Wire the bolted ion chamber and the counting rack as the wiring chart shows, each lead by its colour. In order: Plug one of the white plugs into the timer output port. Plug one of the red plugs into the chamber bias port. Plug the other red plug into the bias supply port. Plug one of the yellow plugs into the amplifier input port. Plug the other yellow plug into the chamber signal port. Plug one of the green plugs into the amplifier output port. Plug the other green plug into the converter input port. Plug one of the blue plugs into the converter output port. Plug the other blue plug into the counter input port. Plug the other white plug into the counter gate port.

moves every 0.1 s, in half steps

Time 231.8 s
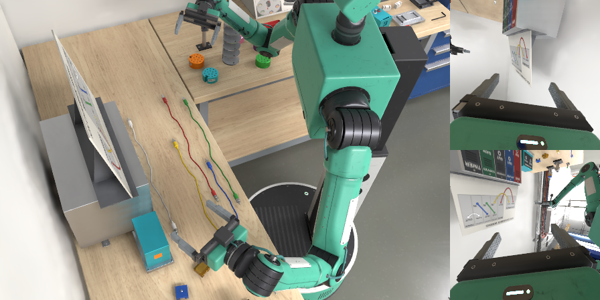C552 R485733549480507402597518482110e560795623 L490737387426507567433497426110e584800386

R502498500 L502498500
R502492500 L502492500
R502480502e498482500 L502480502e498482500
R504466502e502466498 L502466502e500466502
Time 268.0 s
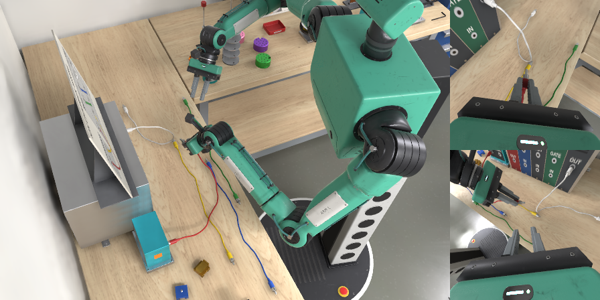C552 R487790536475578443408500540026e568741631 L480811501448574543563500577012e570800415

L498488430498462500500
L496494428498462500500
L496498428500462500500
L494500428500462500500
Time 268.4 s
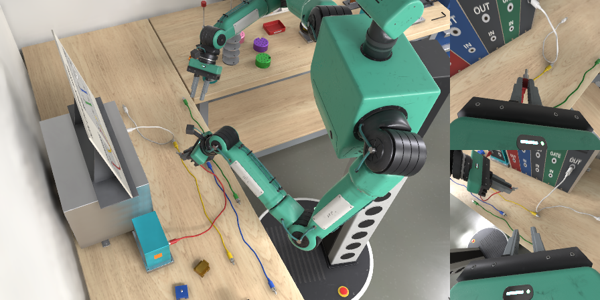C552 R487790536475578443408500540026e568741631 L478809486439575527540500592012e577803414

L494504428500462500500
L492506428498460500500
L490508430498462500500
L486508432500462502500
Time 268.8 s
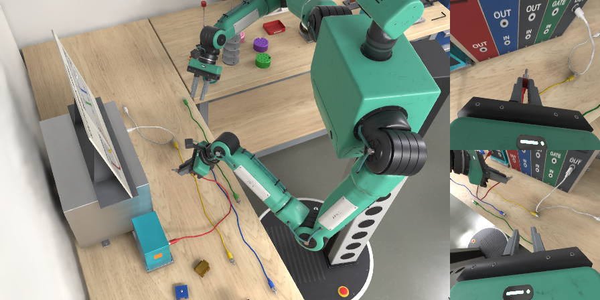C552 R487790536475578443408500540026e568741631 L476811471434575508512500599012e582805415

L484514434500462500500
L478516435498462500500
L474516439498462500500
L469514447500462502500
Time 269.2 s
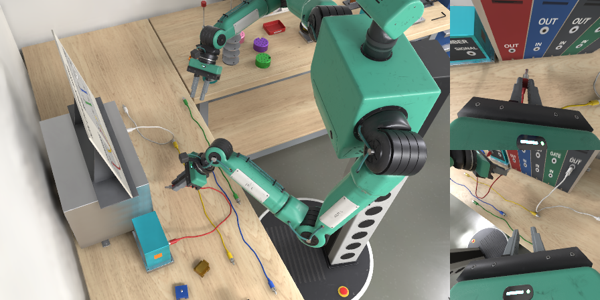C552 R487790536475578443408500540026e568741631 L471814458435575489484500599012e582805419

L469514457500462502500e473492525
L477510469500466500500
L486504482500474500500
L494500492500486500500
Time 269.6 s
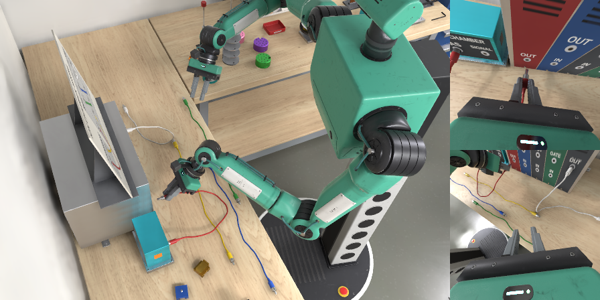C552 R487790536475578443408500540026e568741631 L465817451439575474461500592012e578803424

hold
hold
hold
L494498494500498500500
L484500490
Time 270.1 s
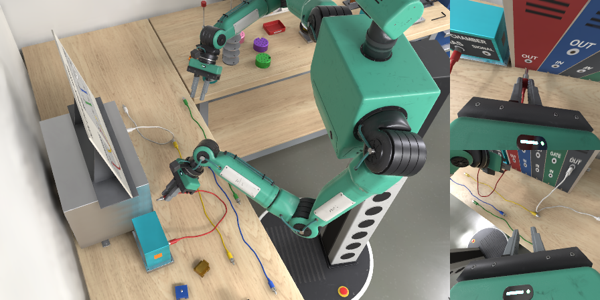C552 R487790536475578443408500540026e568741631 L464817451440575472458500591012e577803425

L482498490500498500500
L486498492
L488498494
L486498492
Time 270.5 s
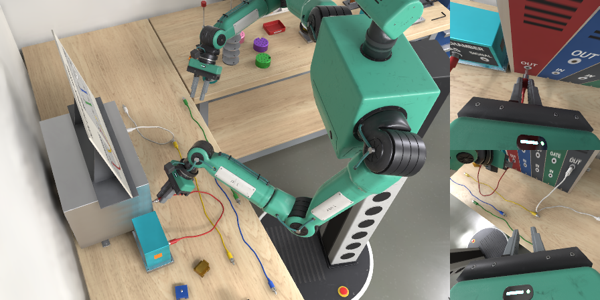C552 R487790536475578443408500540026e568741631 L460817449440575471457501590012e574802425

L484496490
L480498489
L480498487
L480498487
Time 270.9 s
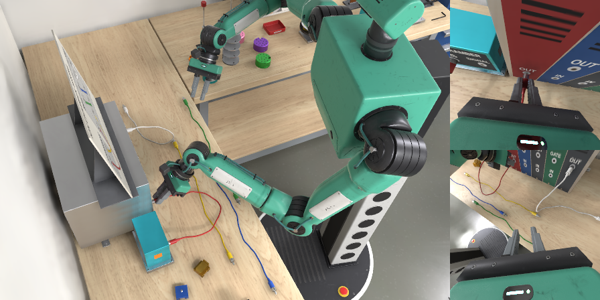C552 R488790536475578443408500540026e568741631 L458817448441575472457501590012e571800425

hold
hold
L498498496500500504500
L504498498
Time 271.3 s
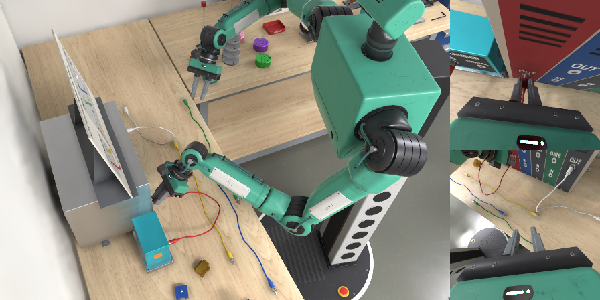C552 R487790536475578443408500540026e568741631 L457817448441575472457500590012e571800425

L506498498
L506498500
hold
hold
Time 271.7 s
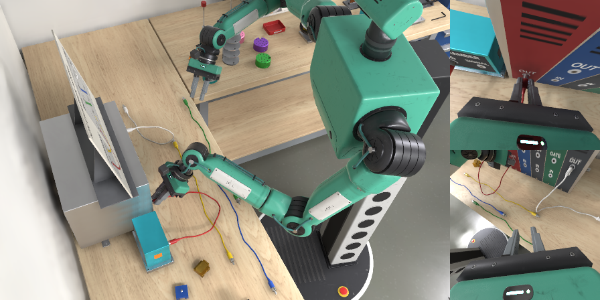C552 R487790536475578443408500540026e568741631 L457817448440575472458500591012e572801424

hold
R500498494500510500500 L504498498500500500513
R496502490500520500500 L504496498
R490504484500530500500 L514486498
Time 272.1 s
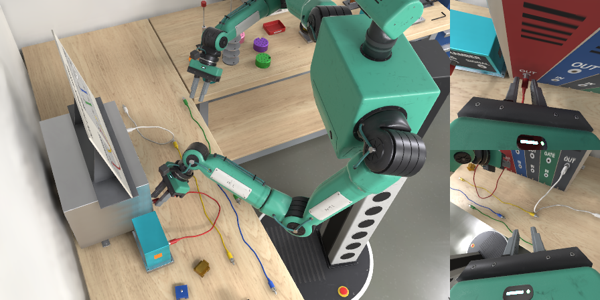C552 R486790535470578445413500549026e568742631 L457817447440575472458500591025e572801424

R487508478500536500500 L528474499
R485508474502538502500 L550462487500498500500
R487508474502538502500 L569452470500496498500e535514481
R487508476500538500500 L577452450500494498500e541516471
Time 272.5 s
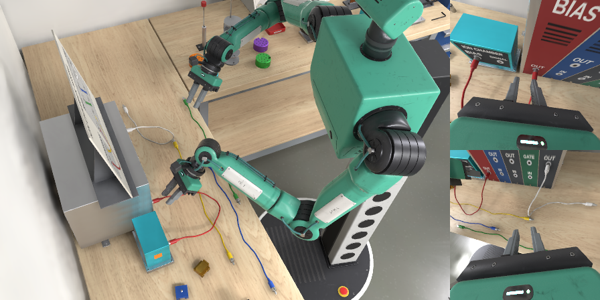C552 R483793530456578456429500571026e567754626 L468808444441575471456500590025e577803422

R487510476500538500500 L576458438500492498500e543514467
R485512476500538500500 L574466430500492498500
R485510476500538502500 L572468426500492498500
R487512478500538502500 L570472422500492498500
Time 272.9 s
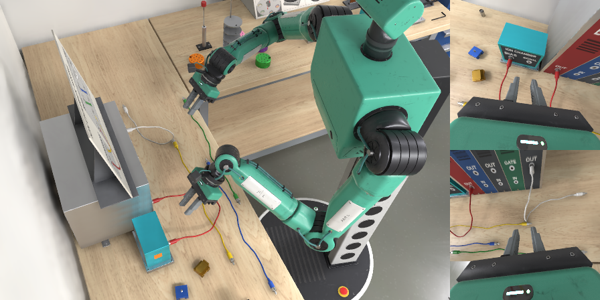C552 R479795525445578470452500588026e566769615 L484801429443576468452500587025e588806415

R489512478502538500500 L568472422502492498500
R489512478502538500500 L568474418502492498500
R487512478500538500500 L568476416500490498500e545504453
R487514480500538500500 L568478416500490498500e545502451
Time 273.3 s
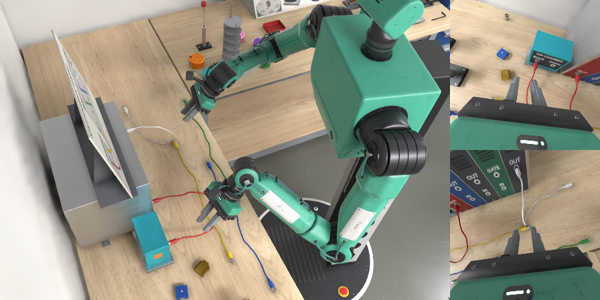C552 R476798521439578487478500598026e563783601 L498796412446577466447500585025e598808406

R489516480500538500500 L566476418500492500500e545500455
R490516482502538502500 L566478416500492498500e547498457
R490518482502538500500 L564478418500492498500e547496457
R488516482500538500500 L560480424500492498500
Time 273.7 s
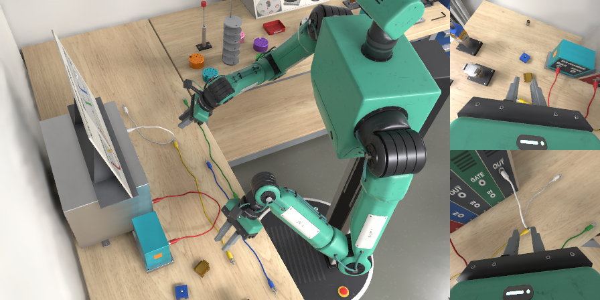C552 R473802517437578505506499600026e560792586 L511792395448578464442499582025e608807397

R490520484500540500500 L554484431500492498500
R492522486500538502500 L539488449500494498500
R492522488500538502500 L525492469500494500500
R492524490500538500500 L512494486
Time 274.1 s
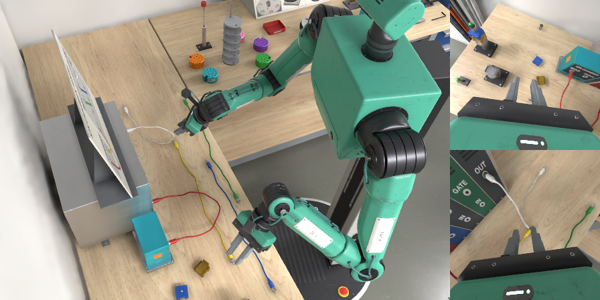C552 R471807513440577522534500594026e558798571 L518790385450578462439499579025e615806392

R492524490500538500500
R494526492500538500500
R496528496500538500500
R498528498500538500500e489506452
